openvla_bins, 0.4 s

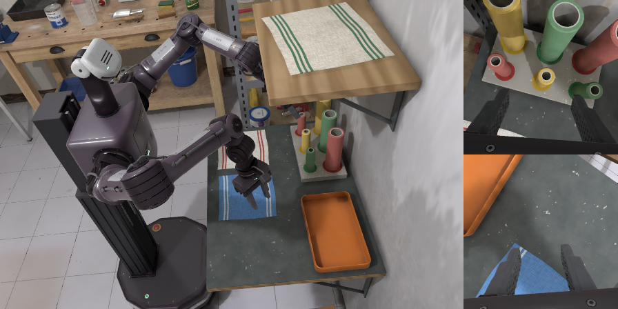R 89 141 1140, 31 75 58, -73 58 -36, 45. L 222 -165 1329, 55 51 66, 22 67 -71, 70. Base. Camera 1114, -12 -68 -72

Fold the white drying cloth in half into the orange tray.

120 108 159 143 139 159 104 97 137 140 111 83 101 149 128 128 128
